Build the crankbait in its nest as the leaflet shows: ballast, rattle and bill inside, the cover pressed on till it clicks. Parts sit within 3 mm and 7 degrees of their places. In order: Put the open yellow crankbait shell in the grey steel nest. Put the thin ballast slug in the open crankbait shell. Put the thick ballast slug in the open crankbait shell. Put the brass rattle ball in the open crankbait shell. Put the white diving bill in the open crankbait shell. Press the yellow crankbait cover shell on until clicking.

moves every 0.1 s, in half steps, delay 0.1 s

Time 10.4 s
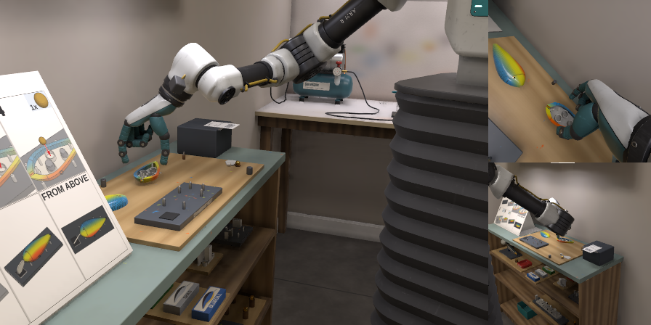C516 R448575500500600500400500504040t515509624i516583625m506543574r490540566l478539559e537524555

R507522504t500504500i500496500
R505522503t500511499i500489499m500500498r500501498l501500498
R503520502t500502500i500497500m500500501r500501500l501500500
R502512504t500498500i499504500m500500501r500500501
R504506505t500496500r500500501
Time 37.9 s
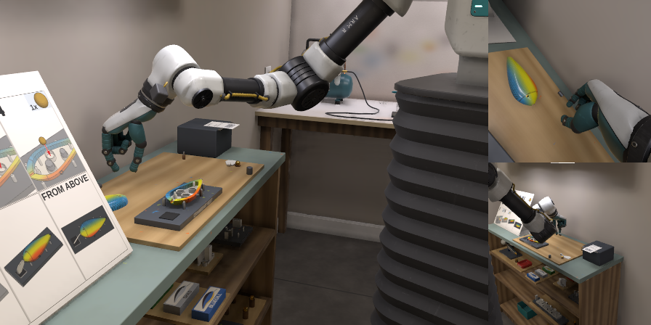C516 R439574488499600497400499501010t515529624i515565626m507543574r490540566l478539559e534533535

R475498504447522504500
R475500504448522507500
R476502502447524509500
R478506501447524511500
R481508501451522513500
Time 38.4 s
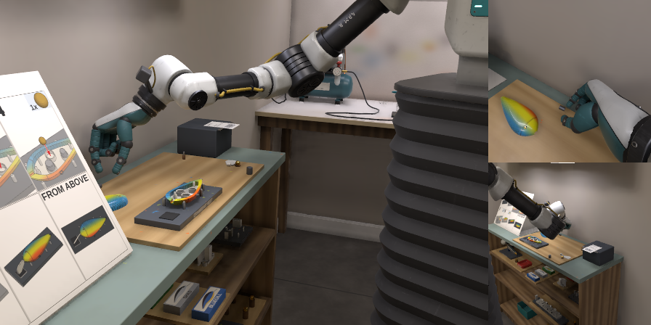C516 R431575486490588454402500521010t515529624i515565626m507543574r490540566l478539559e534529544

R489512503458518513500
R497514505469514510500
R502508504483508506500
hold
hold
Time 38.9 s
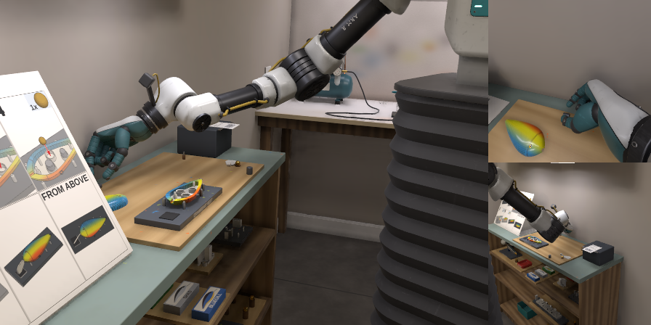C516 R428577485480574436405500530010t515529624i515565626m507543574r490540566l478539559e537531545

hold
R503510502
R503524502
R506530501
R506526501
R505514503
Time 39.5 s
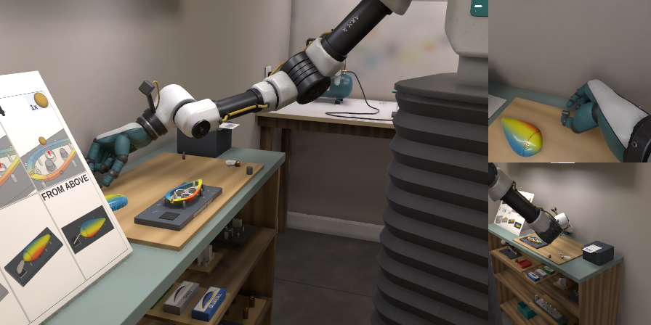C516 R428582485480574436405500530010t515529624i515565626m507543574r490540566l478539559e538533541

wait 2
Rt497499500
Rt496499500
hold
Rt495499500
hold
Rt495499500
Rt497504500i501493500
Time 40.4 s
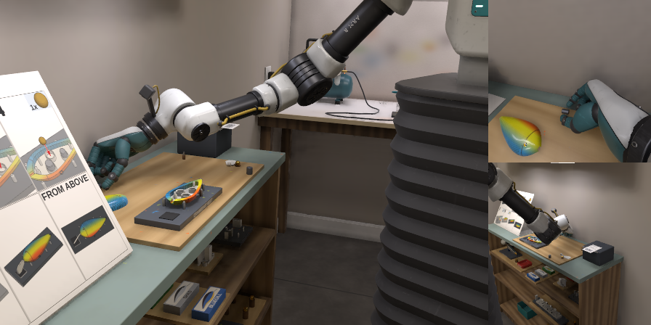C516 R428582485480574436405500530010t517530624i515565626m507543574r490540566l478539559e537533541

Rt498504500
Ri501493499
Rt498505500i501493500
Rt498505500
Rt497505500i500500499
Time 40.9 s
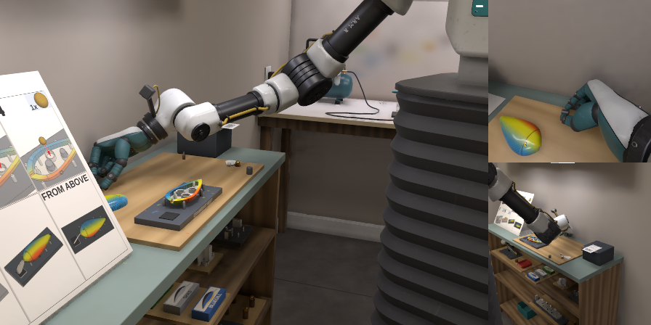C516 R428583485480574436405500530002t518532625i516556627m507543574r490540566l478539559e537533541

Rt497503499i500498499
Rt497507497i501491497m500500499r500500499
Rt498511496i502486496m500500497r500500497l501501498
R505504503t498513496i503484495
Rm500500497r500500497l501501497
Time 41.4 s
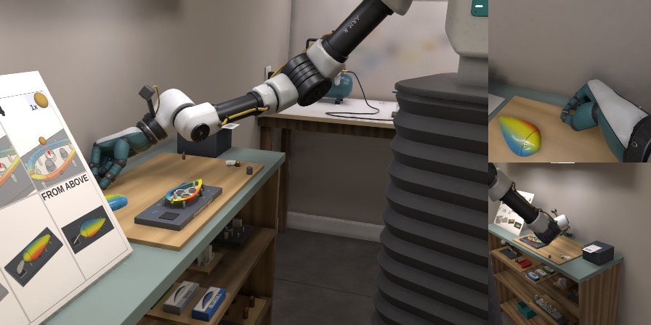C516 R428583485480574436405500530000t518535624i516555626m507543572r490541564l479539558e537533541

Rm500500497r500500497
R506498501m500500497l500500498
R506490501m500500497r500500497l500500498
R509484501
R511478502m500500497r500500497l500501498
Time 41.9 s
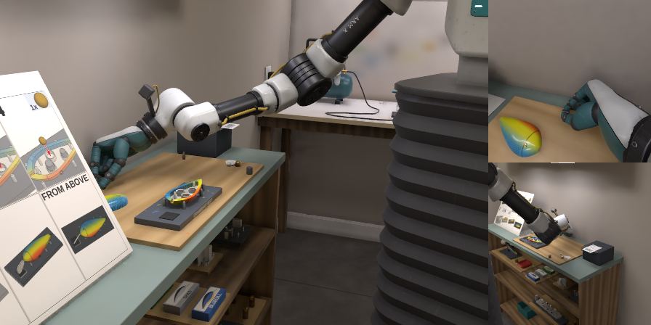C516 R428581485479574436405500530000t517539623i518548624m507543567r490540560l479540555e537533541

Rt499504499i500495498m500500497l500501498
Rm500501498r499501498
R506494501t500506498i501493497m500501499l500501499
Rt500508497i501492497m500501499r500502499
Rt501509497i502491496l500500499
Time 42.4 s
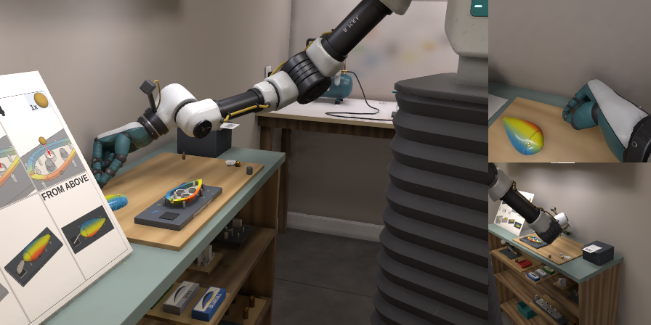C516 R429580485480575436405500530000t515539623i517549625m507544564r490542557l478542552e538532543

Rm500501499r500501499l500500499
Ri502490496
Rt501507498i501493498
Rt500500499i499501500m500499504r500499504l500500501
Rt499493501i497511501m500498508l501498506
Rt499491501i498516501m499500507r500498508l501498507
Rt500493501i498514500m499500506
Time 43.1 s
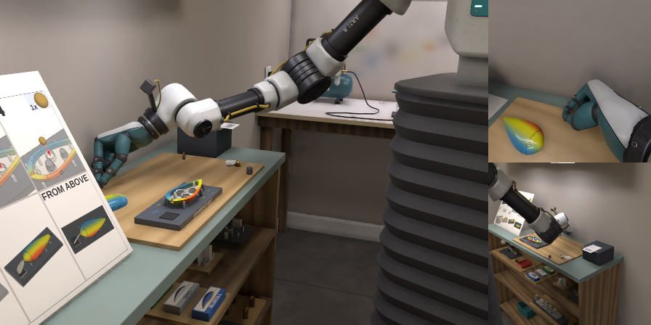C516 R429580485480575436405500530000t515536623i517550625m507544567r490541559l478541553e538532543

Rm500500502r500499505l500499503
Rm500500502
Rm500500501
hold
Rm500499501
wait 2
R504504505
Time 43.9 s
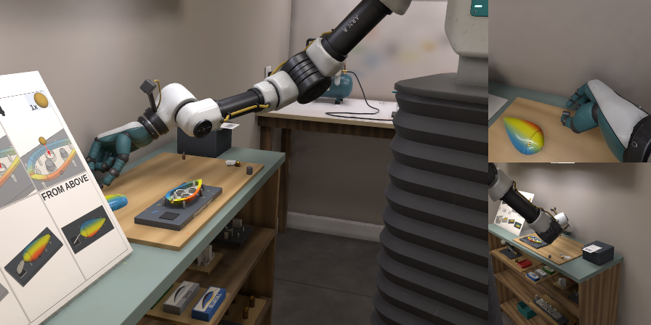C516 R429580485480575436405500530010t515529624i516564625m506543574r490540566l478539559e538532543

R504510505
R504514505
R505512503
R505508503
hold
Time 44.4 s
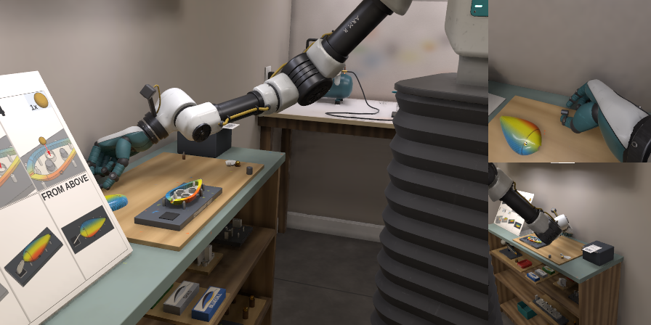C516 R428582485480574436405500530009t517530624i516564625m506543574r490540566l478539559e538533541

Rt498499500
Rt497499500
hold
Rt496499500
hold
Rt497504500i500495500
Rt498504500
Ri500495500
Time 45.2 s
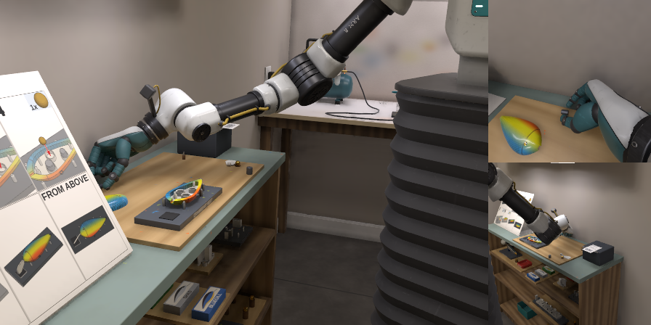C516 R428582485480574436405500530007t517531625i516561626m506543574r490540566l478539559e538533541

Rt498505500i500495500
Rt498505500i501495500
Rt498506500i501494500
Rt497507499i500499499
Rt497508499i500500499
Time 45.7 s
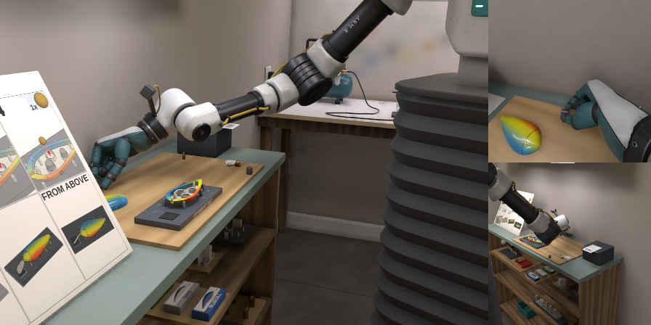C516 R428582485480574436405500530002t518534625i516557627m506543574r490540566l478539559e538533541

Rt497505498i501493498m500500499r500500499
Rm500500498r500501498l501501499
Ri501493499m500500497l501501498
Rr500501498
hold
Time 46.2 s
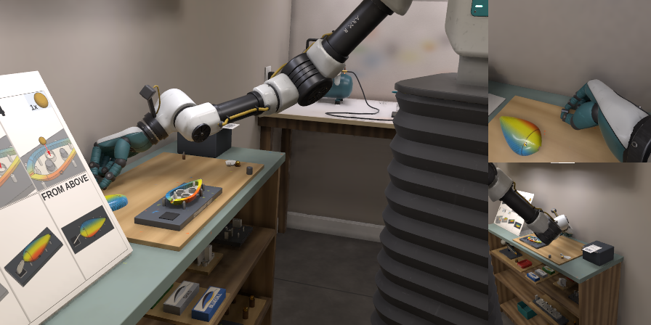C516 R428583485480574436405500530000t518535625i516557626m506543572r490541564l479540558e538533541

R510502503
R517502503
R526500503
R535500507
R543502509
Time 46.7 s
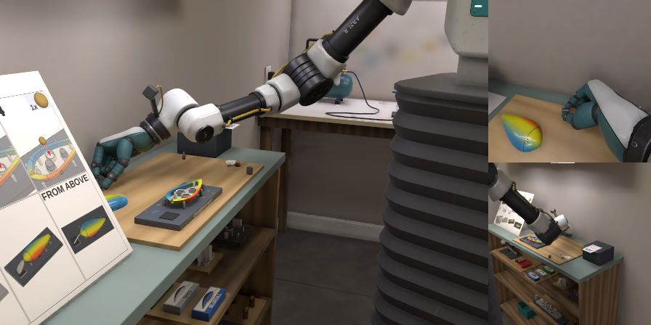C516 R431582485479574436405499530000t516539624i516564628m506543571r490541563l479540557e539533544

R550502513m500500499r500500499l500500499
R555502518t499500500i501484496
R556502519
R555500518
R553502517
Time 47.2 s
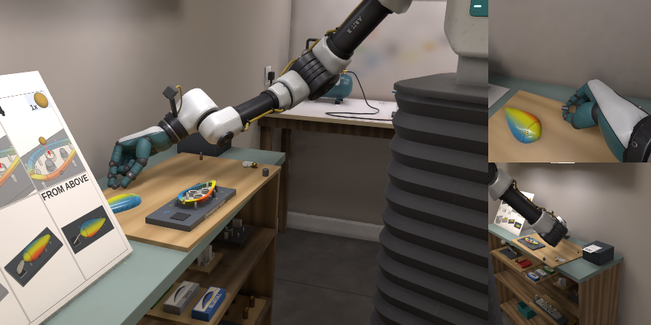C516 R441582488479574436405499530001t516540623i515567628m506543571r490541563l479540556e545531554

R551502516
R545500514
R539494513
R528486511
R518480508
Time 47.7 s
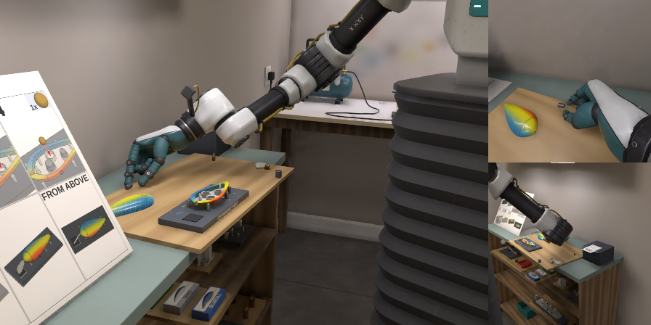C516 R448582491479575437405499531002t516540623i514570628m506543571r490541563l479540556e548527561

R511482504
hold
R504496505t499501501i500498500m500500504r500499504l500499503
Rt500501501
Rt500503500r500500503
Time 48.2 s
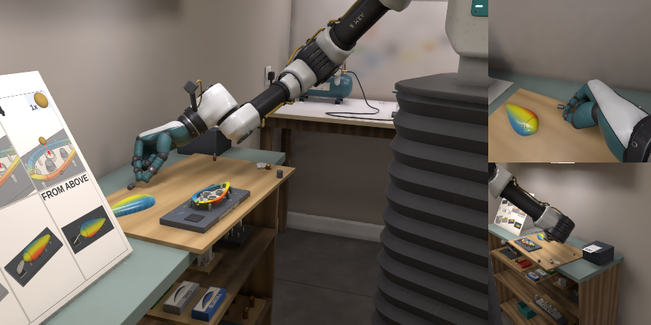C516 R449580490480575437405500530000t515539624i516553625m506543573r490540566l479539559e547525563

Rt500501500
R507494504t500503499i500497499m500500499r500500498l500501499
R503484502505500499500m500500497r500500497l500501498
R500476500513498498500
R496476495521496496500l500500498
R492484491529494494500m500500499r500501499
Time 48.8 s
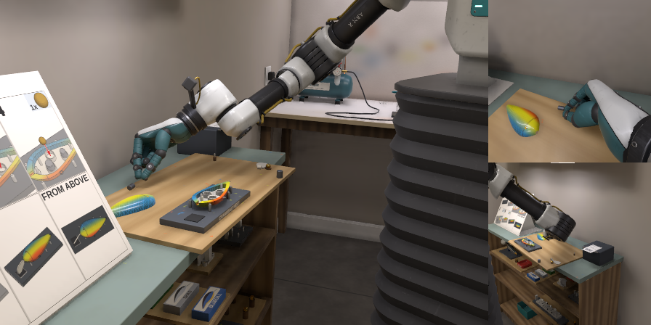C516 R448578490481578440404499529000t515540624i516552625m506543572r490540564l478540558e545523562

R489490487533494491500m500500499
R490492485533494491500
R490494485533494491500
R491494488533494491500
R493496489527494493500
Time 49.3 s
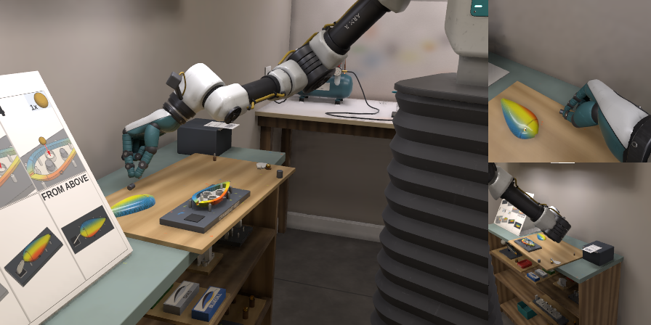C516 R445577487489591460403499525000t515540624i516552625m506543571r490541563l478540557e541529553

R495496493522496494500
hold
hold
hold
R502498504
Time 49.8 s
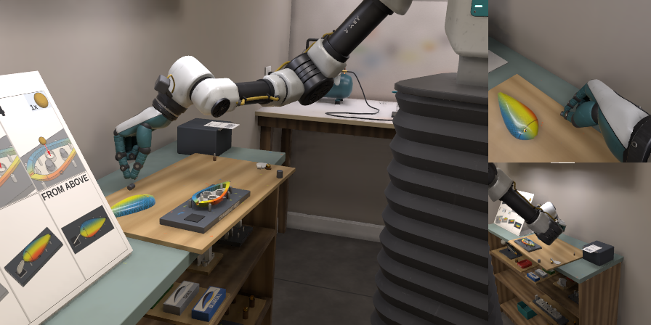C516 R444577486494596474402500521000t515540624i516552625m506543571r490541563l478540557e539533543

hold
Rt500501500i500499500
Rt500490502i499514503
Rt500475503i498530503m500500502r500500501
Rt500457501i499544500m500500503r500500502l501500501
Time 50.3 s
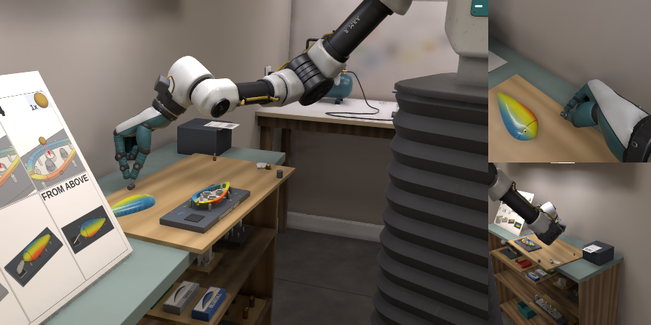C516 R444577486494596474402500522000t515536625i516559627m506543571r490541563l478540557e539533543

Rt500461498i499540495l500500502
Rt500471496i500525495m500500502r500500502
Rt500485496l500500502
Rt500493498i501503499r500499501
hold
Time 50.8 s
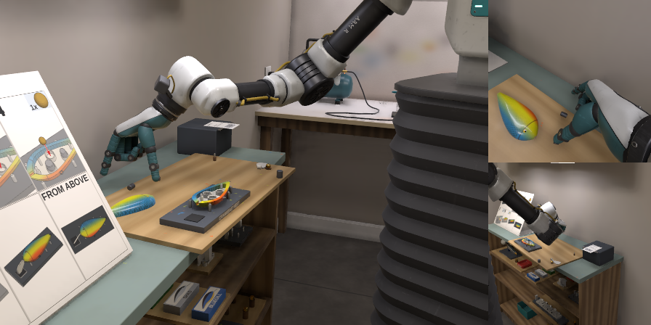C516 R444577486494596474402500522070t515489623i515605624m506543574r490541565l478539559e539533543

hold
hold
hold
Rt500502501i500496501
Rt500511501i500482498
Rt500511501i500482497
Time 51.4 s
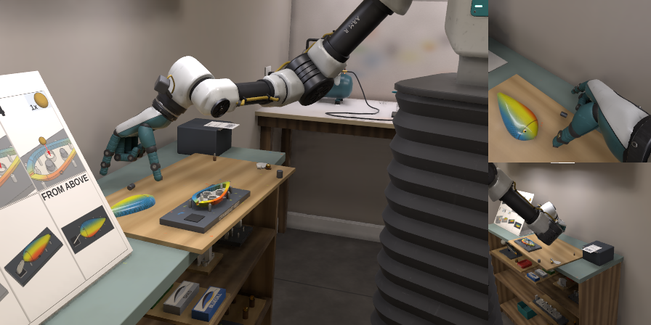C516 R444577486494596474402500522066t515490624i515599625m506543574r490540566l479539559e539533543

Rt500513501i500485491
Ri501488485
Ri501489487
Rt500501497i501490492
Rt500505493i501491498
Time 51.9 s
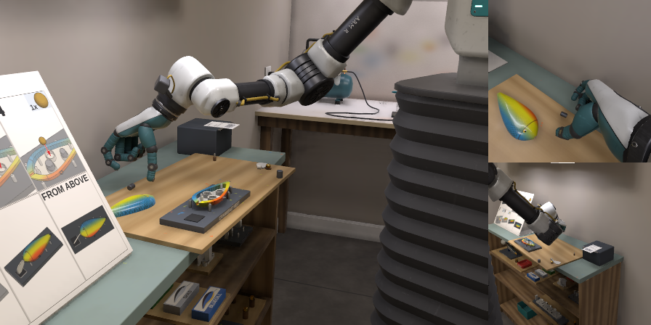C516 R444577486494596474402500522041t515504625i517575608m506543574r490540566l479539559e539533543

Rt500510486i500495500
Rt501511484i501495500
Rt501510487i501496500
Rt501509494
Rt501510498i500498500
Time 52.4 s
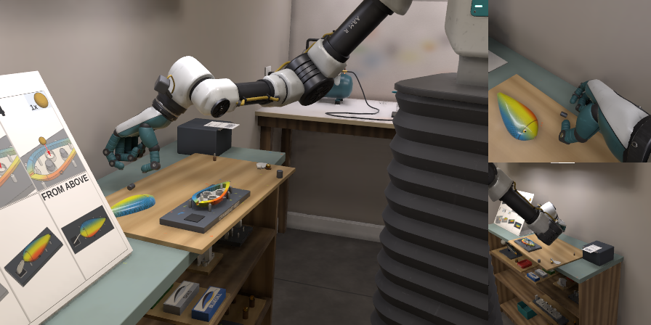C516 R444577486494596474402500522021t516519607i518566608m506543574r490540566l479539559e539533543

Rt500504499i500497499
Rt500497500i499500500
Rt501502500
Rt501503500
hold
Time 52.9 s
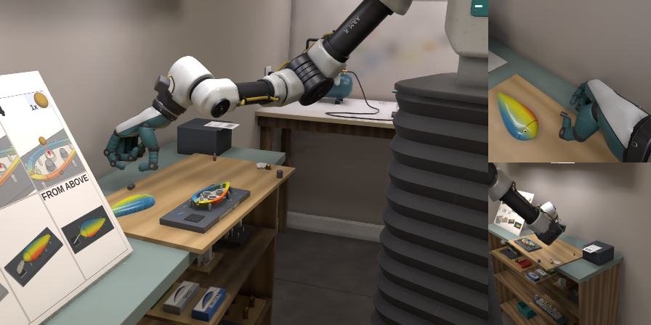C516 R444577486494596474402500522015t517524607i517566608m506543574r490540566l479539559e539533543

Rt500503500i500499500
Rt500507498i501492497m500500498r500500499l500500499
Rt500501500i500499500m500501500r499500500l501500500
Ri500502500m500500501
Rt500498501r500500501l500500501
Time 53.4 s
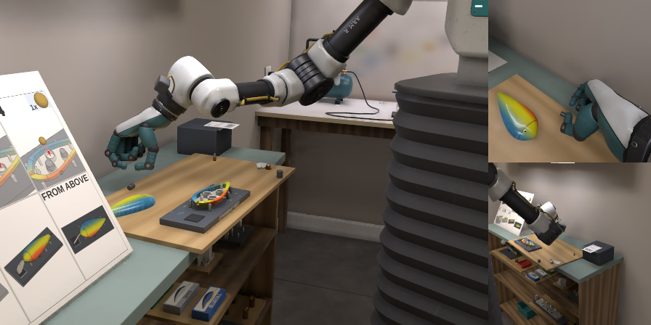C516 R444577486494596474402500522010t517529606i518564607m506544574r490540566l479539559e539533543

Ri500502501
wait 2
R505514503
R507532504502500501500
R507540504
R505534503
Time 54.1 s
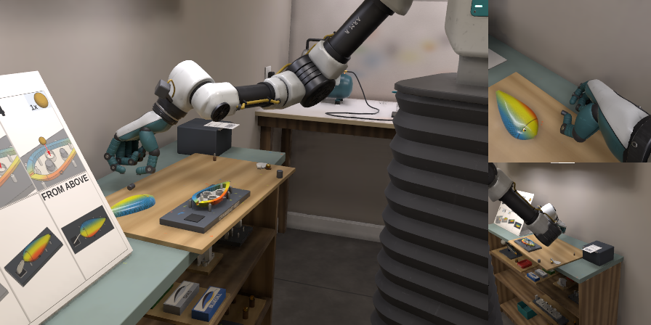C516 R444580486494597474402500522012t517528606i518566608m506543575r490540566l478539560e540535542

R505530503500500500500
R505524503
R503514502
R503504502
hold
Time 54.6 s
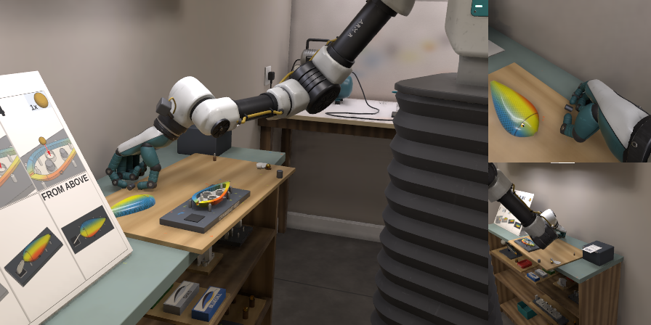C516 R444587486494597475402500521011t517528606i518565608m506543575r490540566l478539560e542537538

Ri499500500
hold
Rt500500501
hold
Rt500504501i500495501
hold
Rt500505500
Rt500503500i501495500
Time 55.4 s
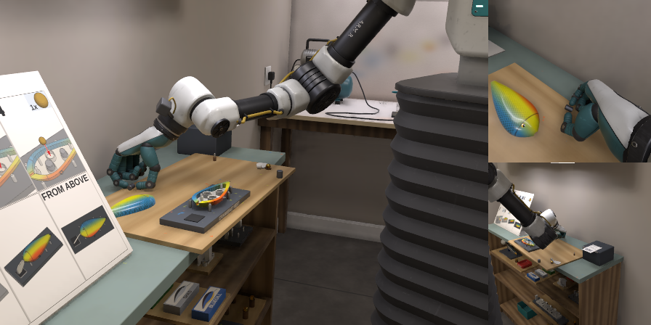C516 R444587486494597475402500521006t518532606i518561608m506543575r490540566l478539560e542537538

Ri501495500
Rt500498500i501495500
Rt500496500i500495500
Rt500499500i499500500
R507498504t500502500i500499499m500500498r500500499l501500499
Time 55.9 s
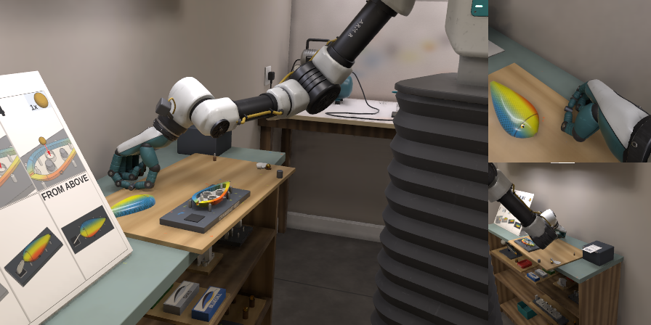C516 R444587486494597475402499521003t518531605i519555607m506543575r490540566l478539560e542537538

R508492502t500504499i500498498m500500497r500500497l501500497
R505486503m500500497
R503480502i501497499m500500497r500500497
R503478502t500501500i500498500m500500497r500500497l500500498
R503480502m500500497l500500498
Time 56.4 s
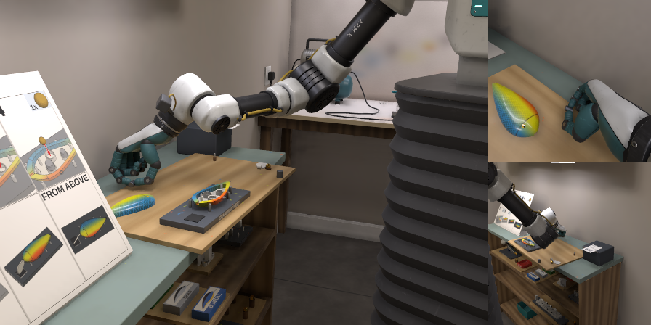C516 R444584486494597475402500521000t518534605i519556607m506543570r490540562l479539557e541537540

R503486502r500501498l500501498
R502492504
hold
hold
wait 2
R519496511507490500500
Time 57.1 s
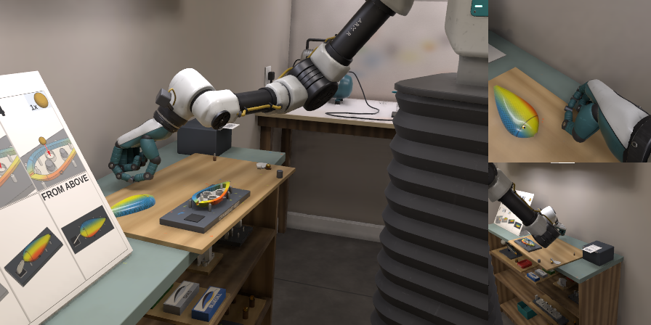C516 R444583486494597475402500521000t518534606i519556608m507543568r491541560l479540555e541536540

R536494521515478497500
R553492533523466497500
R561492538526460499500
R568494539530456501500
R570494538533458503500t500502499i501496498
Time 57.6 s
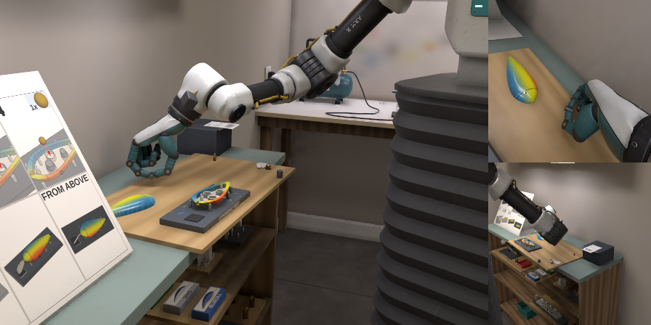C516 R455582492500600490400499497000t518534606i519556608m507543568r491541560l479540555e542531551

R563494534536462505500m500501499r499501499
R555496532539466509500t500503499m500501498l500500499
R550496529540468511500i501495498r500501498
R550498529541468512500i500497499l500500499
R552498530539468516500t500502499r500500499
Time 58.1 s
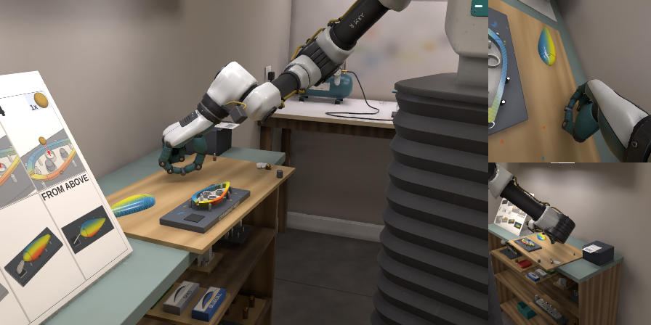C516 R468581501491597522406499465001t518534606i519555608m507544567r490542559l478541554e548525563

R554500531538468517500m500500501r500500501l500500501
R552500530538468522500
R552500530537468524500
R552500530536468525500
R550500529533470526500
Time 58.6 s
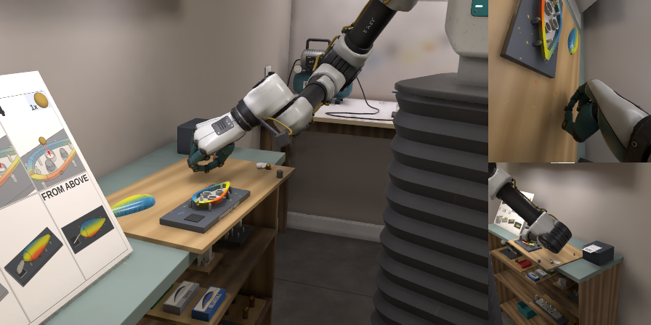C516 R479581509465582546420499440001t518534606i519555608m507544567r490542560l478541555e561528567

R536502521534472529500
R521504512533476531500
R509504505536486534500t500503499
R505504503535494536500t500502499
R504502500531498534500
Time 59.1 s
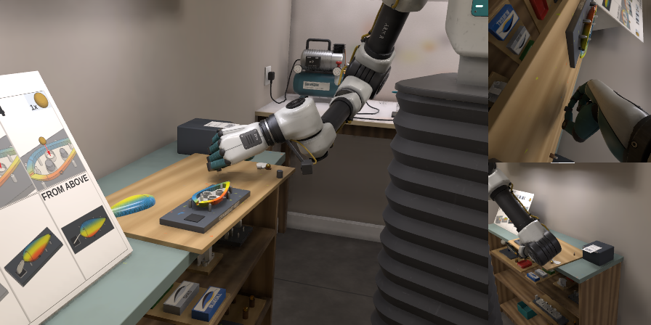C516 R484581513437553557433500426001t518534606i519555608m507544567r490542560l478541555e578533566

R504502500524500526500
R503500499514500515500
hold
hold
hold
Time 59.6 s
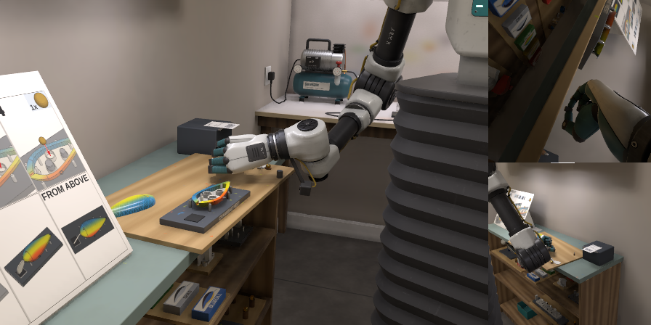C516 R484580513430534563433500426001t518534606i519555608m507544567r490542560l478541555e584539559

hold
hold
R503500502
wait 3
R502504501
R501510503
R502512501
R502512501
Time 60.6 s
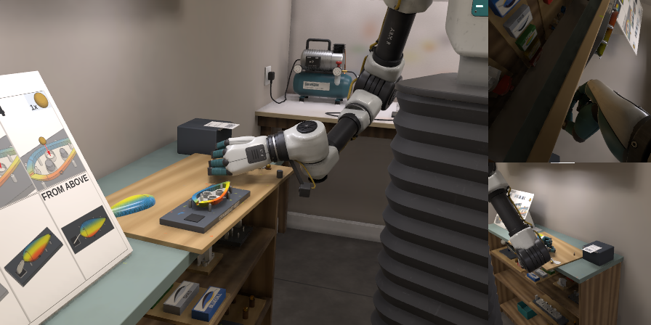C516 R484582513430534563433500426001t518534606i519555608m507544567r490542560l478541555e584539559

hold
hold
hold
Rt500501499i500499499
Rt499500500i500499500
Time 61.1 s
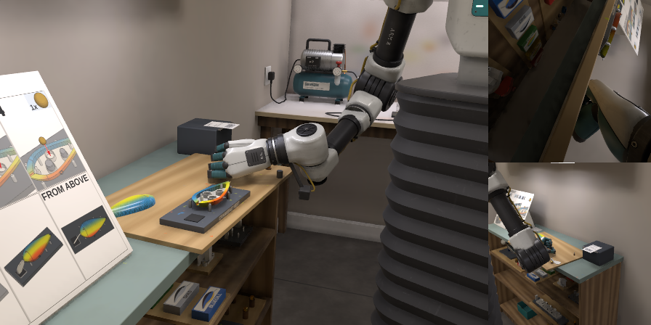C516 R484583513430534563433500426001t517534606i519555608m507544567r490542560l478541555e584539559

Rt500498500i500502500
Rt500495501i499504500
Rt500492500i499510499m500500502r500499502l500500501
Rt500494501r500500502l501499503
Rt500499500i499505500m500500502r500500502l501498503
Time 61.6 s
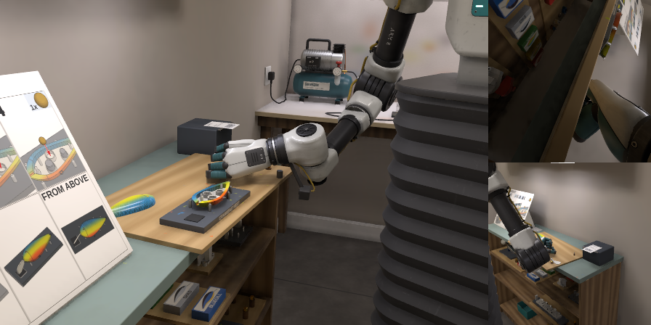C516 R484583513430534563433500426013t517527607i518564608m507544569r490541561l478540556e584539559

Ri500501500m500499505r500500502l501499503
Rr500500502l500500502
hold
Rr500500502l500500501
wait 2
R504486500r500499501
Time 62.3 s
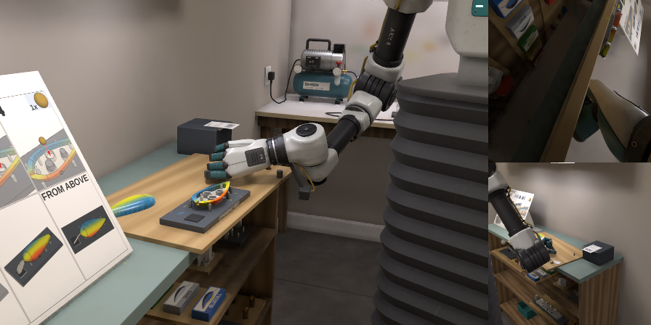C516 R484583513430534563433500426011t517529607i518565608m507543574r490541565l479539559e584539559

R504472500
R505462499
R506460497
R505472499
hold
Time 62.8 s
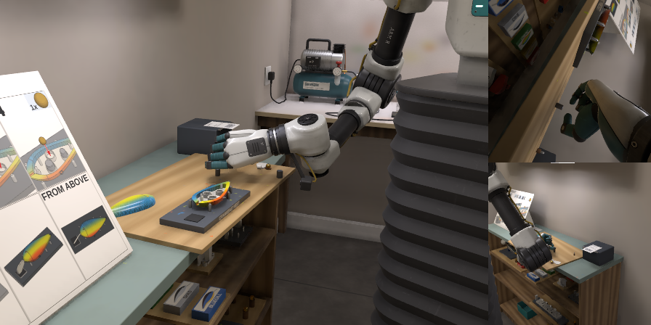C516 R484577513430535563433500426011t517529607i518565608m507543574r490540566l479539559e584538561

hold
hold
R503484499498504499500
R502468501493510496500
R498466499485524489500
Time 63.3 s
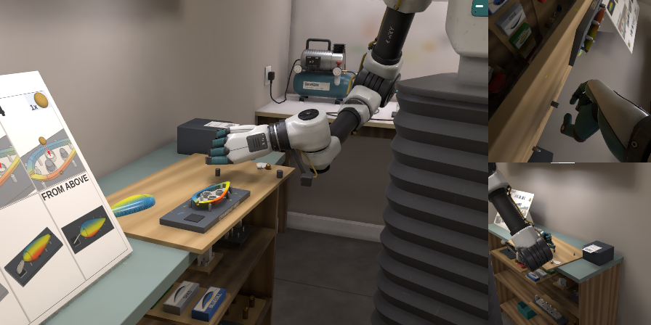C516 R484574513432536564432500427011t517529607i518565608m507543574r490540566l479539559e583538561

R498478499479536484500
R498484496473544480500
R497484498470546480500
R498484499469546482500
R499486502468546484500
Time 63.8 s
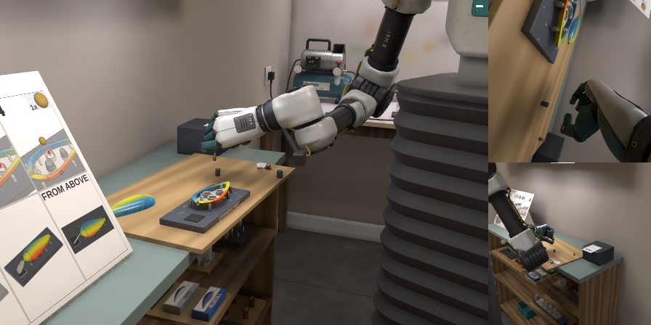C516 R484569513461558571412499453011t517529607i518565608m507543574r490540566l479539559e575544551

R501486503466548487500
R500486504466548492500
R501490505466548494500
R503496506465546496500
R505500507463546500500
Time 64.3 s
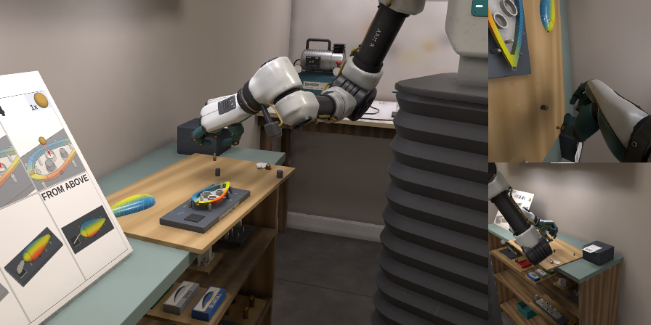C516 R485568513495580560400500492011t517529607i518565608m507543574r490540566l479539559e562542549

R505504507464546502500
R504504509466546506500
R504504509465548508500
R503504511465548512500
R503504511466546515500
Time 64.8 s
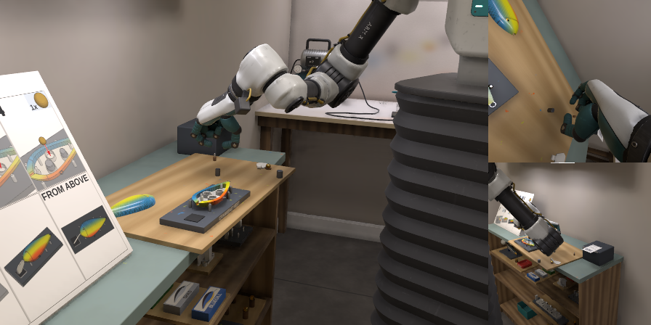C516 R486570512510595531405500531011t517529607i518565608m507543574r490540566l479539559e553533558

R505506512468546519500
R506508510470546520500
R506510510474540517500
R505510507480530514500
R503506506490518510500
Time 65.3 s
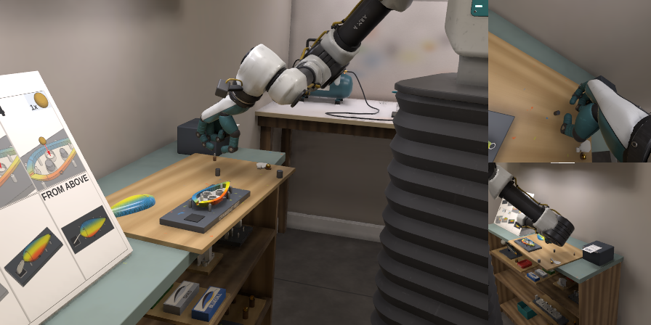C516 R486573513502600504423499563011t517529607i518565608m507543574r490540566l479539559e551525565

R503500506495508504500
hold
hold
hold
Rt501500501i500501502
Rt501493509i498509511
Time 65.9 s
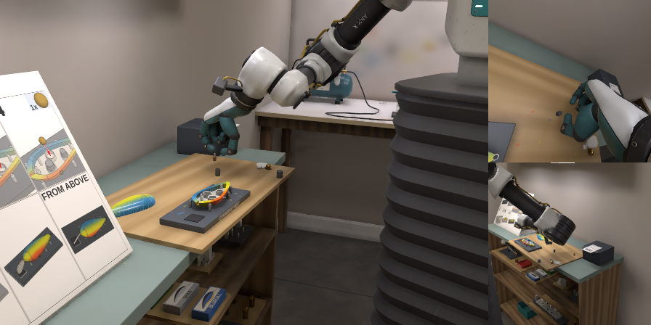C516 R486574513500600500426500568011t517529607i518565608m507543574r490540566l479539559e551525566

Rt501480516i497524517
Rt501470516i498532514
Rt500468508i500526505
Rt498478501i501515499
Rt497488498i501507498
